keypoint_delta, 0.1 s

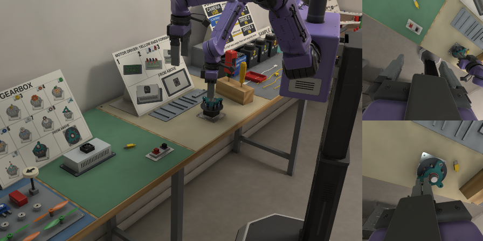R 143 774 1658, 0 100 1, 15 -1 99, 8. L 7 521 1424, 0 100 0, 32 0 95, 94. Base. Camera 895, 1 48 88, 100 -2 0

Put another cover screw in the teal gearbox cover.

R501510490501500502499500494 L500500501
